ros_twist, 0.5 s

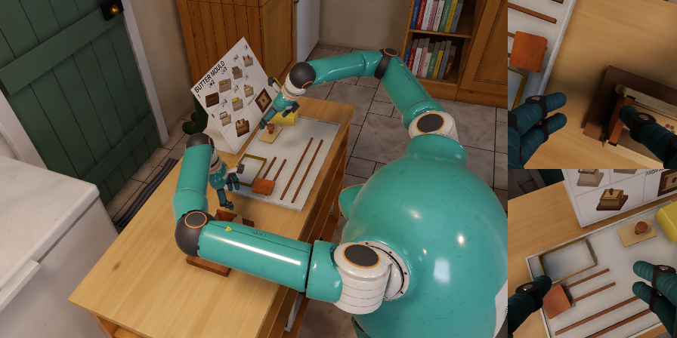R 531 -241 1056, 50 -9 -86, -17 -98 0, 81, tips 0 -50 146, 12 48 146, -12 48 147. L 515 32 950, -14 -23 -96, -47 87 -14, 52, tips 0 36 146, 12 -34 147, -12 -34 147. Base. Camera -61 648 1855, 44 -57 -69, -83 -56 -7

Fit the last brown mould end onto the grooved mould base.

right_twist: {linear: {x: 0.000, y: 0.000, z: 0.000}, angular: {x: 0.00, y: 0.00, z: 0.00}}
right_gripper: {position: 0.082}
right_thumb: {thumb_x: 0.000, thumb_y: 0.000, thumb_z: 0.000}
right_index: {index_x: 0.000, index_y: 0.000, index_z: 0.000}
right_middle: {middle_x: 0.000, middle_y: 0.000, middle_z: 0.000}
left_twist: {linear: {x: -0.007, y: -0.129, z: -0.007}, angular: {x: -0.37, y: 0.23, z: 1.03}}
left_gripper: {position: 0.079}
left_thumb: {thumb_x: 0.000, thumb_y: 0.006, thumb_z: 0.000}
left_index: {index_x: 0.000, index_y: -0.007, index_z: 0.000}
left_middle: {middle_x: 0.000, middle_y: -0.007, middle_z: 0.000}
cmd_vel: {linear: {x: 0.000, y: 0.000}, angular: {z: 0.000}}
